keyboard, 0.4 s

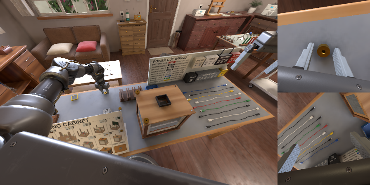R 449 221 309, 0 100 0, -98 0 21, 110. L -318 676 565, 0 100 0, 99 0 -14, 42. Base. Head 12 50. Camera 1453, 0 77 64, 100 0 0

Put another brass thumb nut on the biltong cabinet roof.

L> f1 x29
